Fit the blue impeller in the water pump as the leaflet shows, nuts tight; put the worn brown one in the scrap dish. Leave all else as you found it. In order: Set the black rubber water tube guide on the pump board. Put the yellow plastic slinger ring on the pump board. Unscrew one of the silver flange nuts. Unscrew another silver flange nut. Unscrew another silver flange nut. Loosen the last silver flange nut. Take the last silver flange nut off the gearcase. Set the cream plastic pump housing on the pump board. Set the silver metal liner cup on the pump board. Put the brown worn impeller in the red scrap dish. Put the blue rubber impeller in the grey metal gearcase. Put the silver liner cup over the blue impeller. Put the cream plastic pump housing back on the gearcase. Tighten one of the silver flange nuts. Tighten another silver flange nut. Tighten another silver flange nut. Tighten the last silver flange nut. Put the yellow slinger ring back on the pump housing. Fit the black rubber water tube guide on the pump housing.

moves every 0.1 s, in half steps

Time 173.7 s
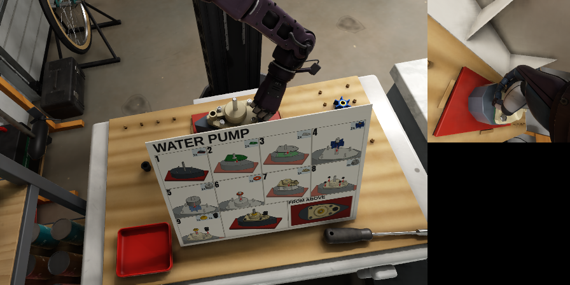C562 R513666355464593510474500403000t515534589i516543592m506537557r492535551l482534546e488576374

R500500504i500498499
hold
R502498496
R503498480
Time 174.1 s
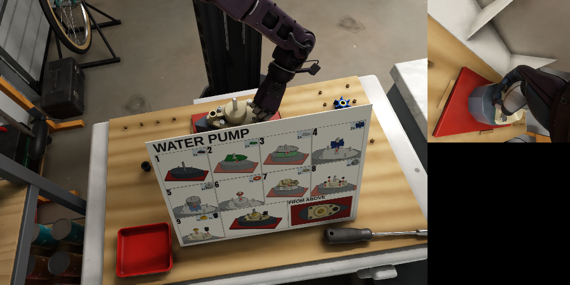C562 R513666354464593510474500403000t515534589i516543592m506537557r492535551l482534546e487576374

R501500464i501498498
R497500456
R487498461
R472498480
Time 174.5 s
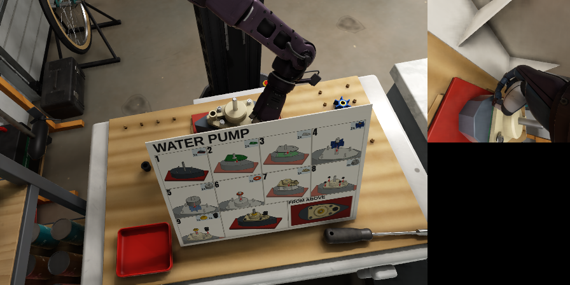C562 R512666347464593510474501403000t515534589i517543591m506537557r492535551l482534546e485578373

R466498503
R475498518
R492498525
R498500528t499501500i500496498e508492503
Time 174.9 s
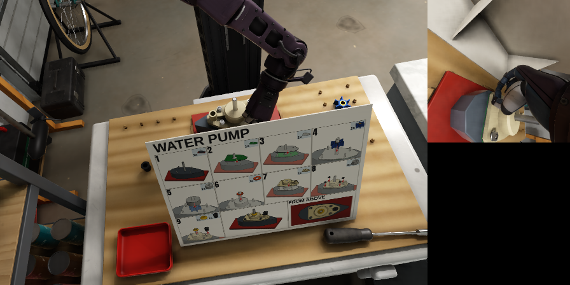C562 R508665348464593510474500403000t516536588i517545591m506537557r492535551l482534546e482577373

R498502528t499502499i500494497m500500498r500500498l500500499
R496502530i500494497l500501498
R496502530i500493497m500500498e514492505
R498502530i501492497m500500498r500501498l500501498
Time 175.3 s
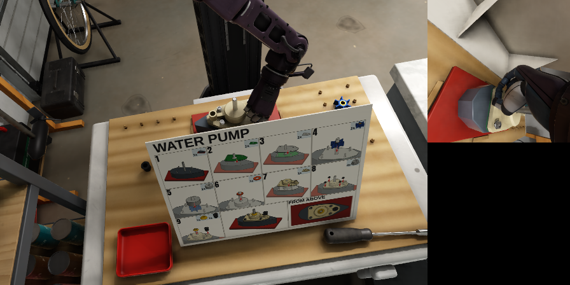C562 R509665353464593510475500403000t515535589i517543591m506537555r492535549l482535544e484575374

R503502520t500503499i500495498m500500498
R520502501i500495498m500501498r500501498
R530502478
R521500458t501505499
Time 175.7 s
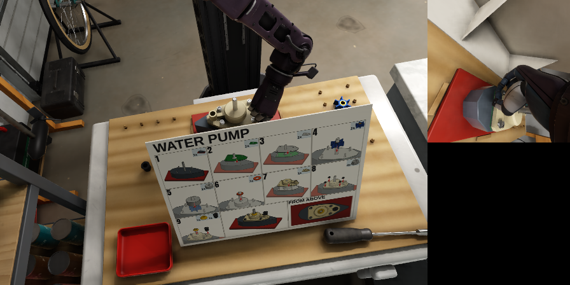C562 R512666351464593510474501403000t514534589i517542591m506538553r492536547l481535543e487576374

R501500456e498504498
R478498474t501504499e490490501
R468498498t501501499i500498498m500499501r500500501
R475498518m500499502r500499502l501499502
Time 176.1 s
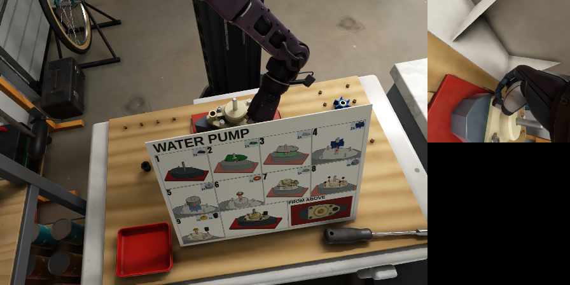C562 R509666347464593510474500403000t515534590i516543592m506538553r492536547l481535543e485575374

R490498525m500499503r500499503
R496500526t499502499i501496498l501499502
R496500530t499502499i501495498m500500501r499500500l501500500
R496500530m500500499r500501498l500501499
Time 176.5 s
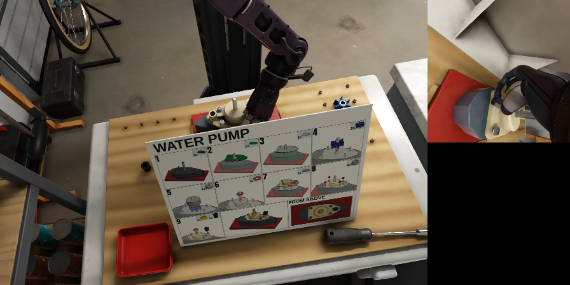C562 R509665350464593510474500403000t516535589i517545592m506537556r491535550l482534545e485574374

R496502530i501493497m500500498
R498502526i500493497l500501499
R507502518t500503499i499495498m500501498r500500499l500500499
R526502496
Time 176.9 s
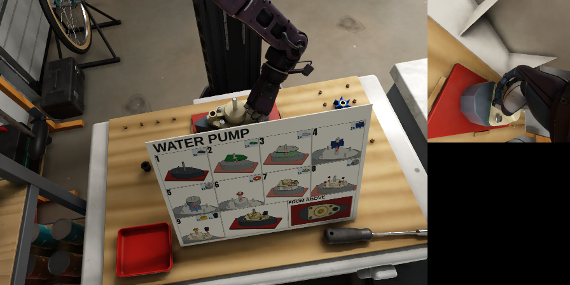C562 R510666354464593510475500403000t514534589i517542591m506538553r492536548l482535543e486574375

R528502478t501504498
R517500461t501505498i501495497
R499498458e496504498
R476498476t501504499i501496498r500501499
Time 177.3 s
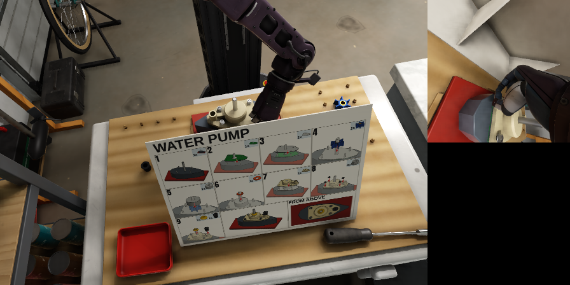C562 R512666347464593510474501403000t514534589i516542591m506538553r492536547l482535543e488576374

R468498498t501501500i501498499m500499501r500500501
R475498518m500499502l501499501
R490498523i500498498m500499503r500499502l501499502
R496500528t499502499i500497497m500500503r500499502
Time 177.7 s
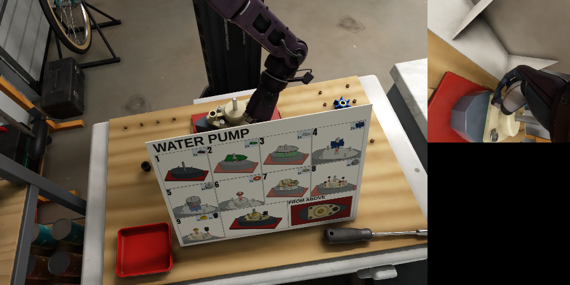C562 R509665348464593510474500403000t517535589i516544592m506537555r492535549l482534544e485574374

R496502530t499502499i501495497m500500501r500500501
R496502530i501495497m500501498r500501499l500501499
R496502530t499502499i501493497
R500502528r500501498
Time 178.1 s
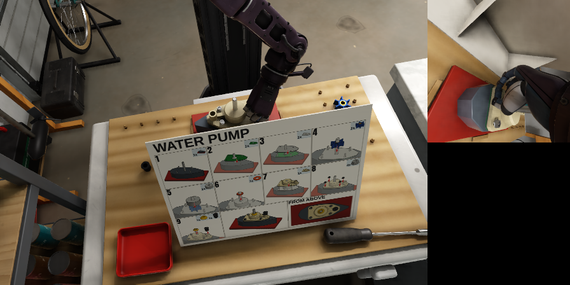C562 R509665353464593510474500403000t515535589i519543591m506538554r492536548l482535544e485573375

R507502518t500503499i499495498m500500499l500501499
R524502496m500500499
R532502478t500505499i498496498l500500499
R521500460i500495497r499500499
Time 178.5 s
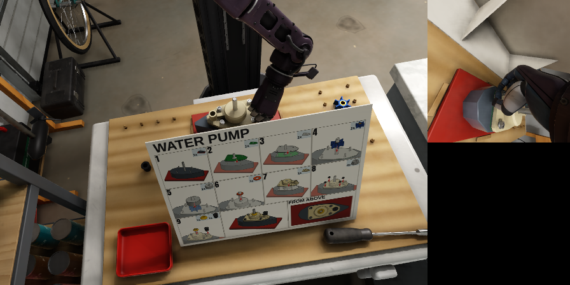C562 R512666351464593510474501403000t514534590i516542591m506538553r492536548l482535543e488575375

R499498458i501495497e498504498
R476496474t501503498i501496497
R468496498t501501499i501498498m500500501r500500501l500500501
R477498518t500500499m500499502r500499502l501499502
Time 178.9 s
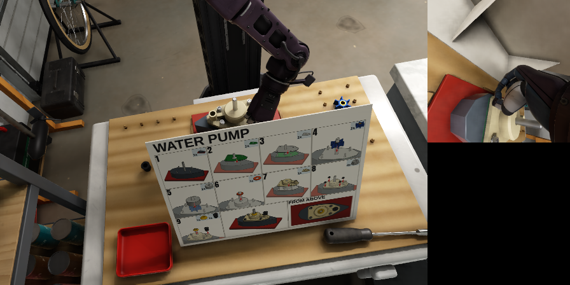C562 R509666347464593510474500403000t515534589i517543591m506538553r491536547l482535543e485575374

R490498525i500498499m500499503r500499503
R496502528t499502499i500496498m500499503l501499502
R496502530t499502499i500495498m500500501r501500500l500500501
R494502531m500501498r500501498l500501499
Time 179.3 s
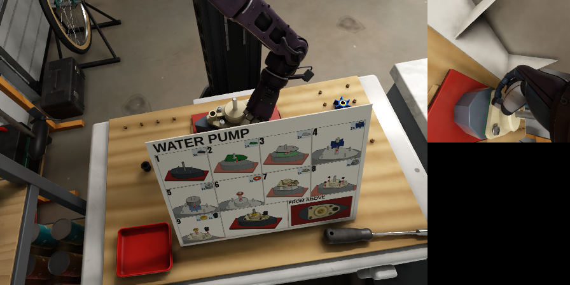C562 R509665350464593510475500403000t516535589i516544591m506537556r492535550l482534545e485574374

R496502530i501493497m500500498
R498500526t500503499i501495498m500500498
R503500518m500500499r500500499l500500499
R520500499i500496498m500501499l500500499
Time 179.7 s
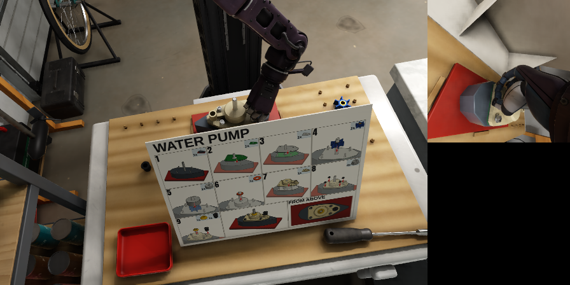C562 R509665354464593510474500403000t515534589i518542591m506537554r492536548l482535543e486573375

R529502480t500505499i499495498
R521500460i499495497
R501500456
R476498474t501501499i501498498
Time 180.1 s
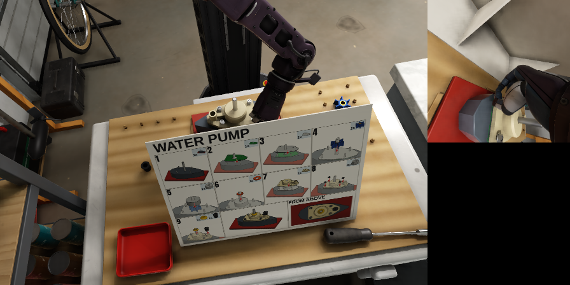C562 R512666347463592510474501403000t514535590i516542592m506538553r492536547l482535543e487576374

R468498498m500499502r500500501l501500501e480488499
R475498518m500499503r500499502l501499502
R492498525r500499503
R496500528t499502499i500496498m500500502l500499502
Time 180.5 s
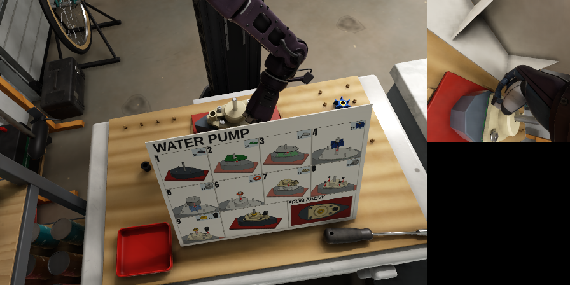C562 R509665348464593510474500403000t516535589i517544591m506537556r492535550l482534545e485574374

R496502530t499502499i501495497m500500499r499500500l500501500
R494500531r500501498l500501499
R496502530i501493497m500500498
R500500526i500495498m500501498r500501498l500500498
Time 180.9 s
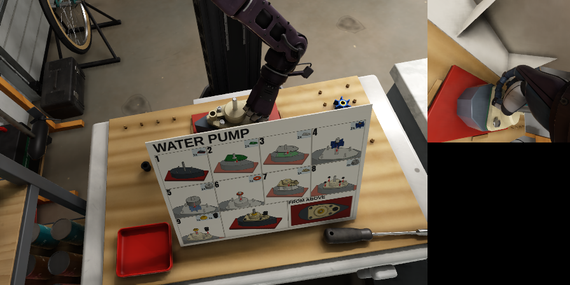C562 R509665353464593510475500403000t515534589i518542591m506537554r492536548l482535544e485573375

R507502520t500503499i499495498l500500499
R519502515
R529500510t500504499i499495498m500500499r500500499e516514499
R525498506
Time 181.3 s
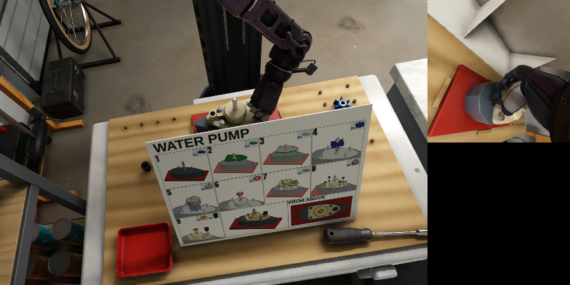C562 R512665355464593510474500403000t514534590i516542591m506538553r491536547l482535543e488574375

R514500505
Rt501504498i501496497
Rt501501499i501498498m500500501r500500501
Rm500499503r500499502l501500501
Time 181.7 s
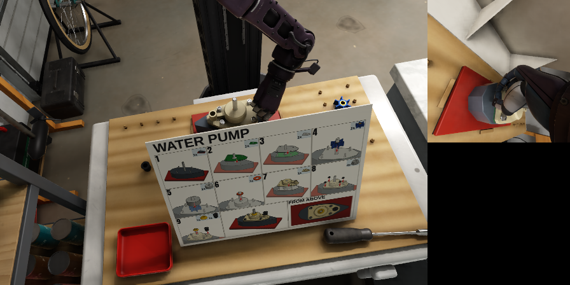C562 R513666355464593510474500403000t514534590i517542591m506538553r492536547l482535543e489575375

Rr500499503l501499502
Ri500498499m500499503
R501498488l500499502
R502496470r500500501l500500501
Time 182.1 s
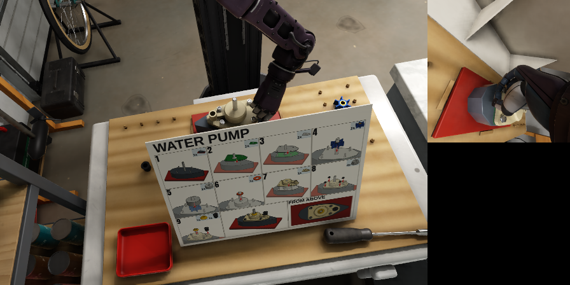C562 R513666354464593510474500403000t514533589i517542591m506537556r492535550l482534545e488575375

R499498458m500500501
R493498456
R482500471
R469498492
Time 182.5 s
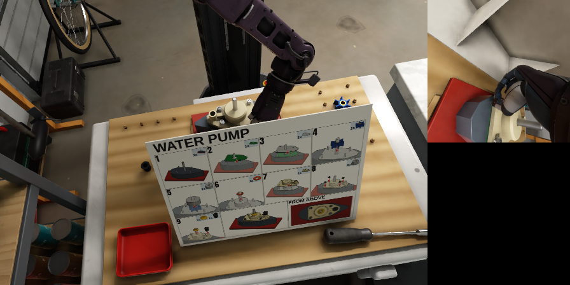C562 R511666346464593510474501403000t514533589i517542592m506537557r492535551l482534546e486577374

R471498512
R484498521i500499499
R496498526
R496500528t499503499i500496497m500500499r500500499
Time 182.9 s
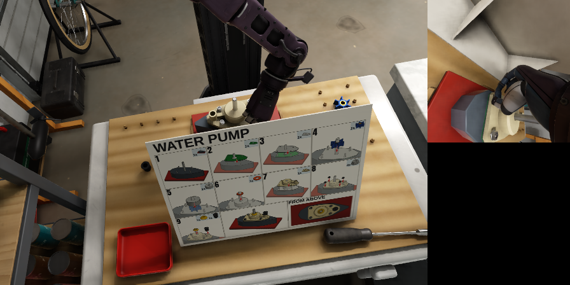C562 R509665349464593510474500403000t516535588i517544591m506537557r492535551l482534546e483575374

R496500530i501495497m500500498r500501498l500501499
R496502530i501493497l500501498
R498502532m500500498r500501498e512496503
R502502528i499493497m500500498r500500498
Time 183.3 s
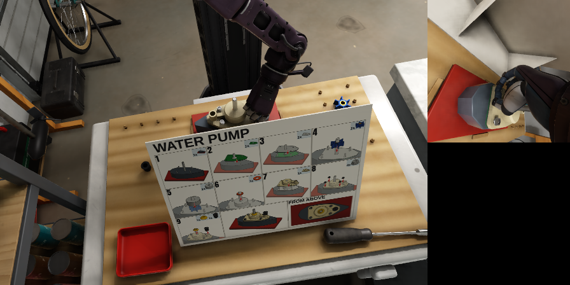C562 R509665354464593510475500403000t515534589i518542591m506537555r492536548l482535544e484574374

R515500507t500503499m500501498l500500499
R527502488r500500499
R522502468t501505499
R509500455i501495497
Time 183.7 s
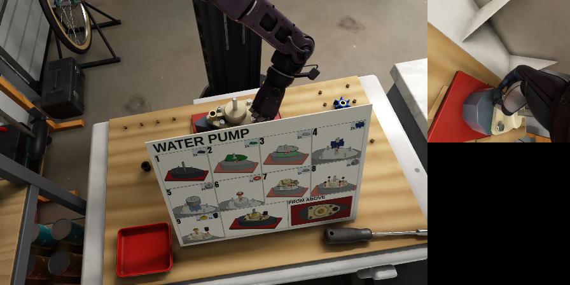C562 R512665350464593510474501403000t514534589i516542591m506538553r492536547l482535543e487576374

R487498465
R471498486t501503498i501496497m500500499
R471498510t501501499i501498498m500500501r500500501
R484498521t501500499m500500502r500499502l501500501
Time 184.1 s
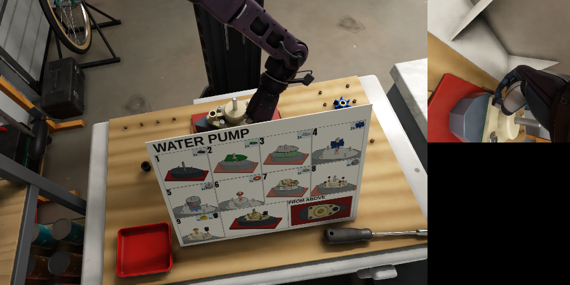C562 R508665347464593510474500403000t516535589i516543591m506538553r492536548l482535543e483576373

R494500527m500499503l501499502
R496502528t500502499i501495498
R496502532t499502499m500500499r500501499l500501500e508494503
R498500530i500495498l500501499
